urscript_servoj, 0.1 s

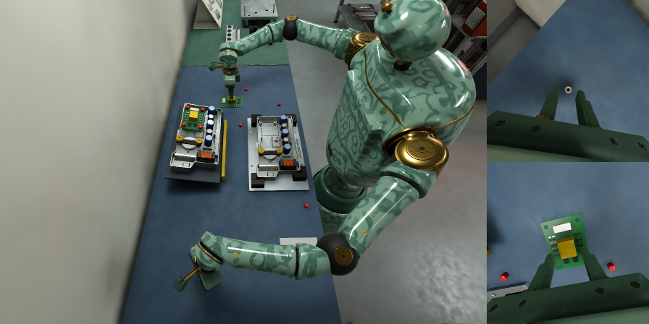R joints 94 47 -97 73 -118 95 -3, 572 -353 57, 0 0 -100, 1 -100 0, 47. L joints 77 46 -64 57 87 -90 -115, 643 472 54, 28 16 -95, 50 -87 -1, 29. Torso joints 307. Base. Camera 504 557 819, 1 -55 -84, -100 0 -1
servoj([1.6470, 0.8249, -1.6935, 1.2727, -2.0637, 1.6646, -0.0580]) # right
rq_move(146) # right
servoj([1.3369, 0.7991, -1.1162, 0.9882, 1.5119, -1.5669, -2.0001]) # left
rq_move(187) # left
set_torso([0.307])
set_base([0.000, 0.000, 0.0000])

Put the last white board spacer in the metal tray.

servoj([1.6467, 0.8240, -1.6937, 1.2714, -2.0635, 1.6647, -0.0585]) # right
servoj([1.3256, 0.7818, -1.1173, 0.9603, 1.4954, -1.5381, -2.0172]) # left
set_base([0.000, 0.000, -0.0001])
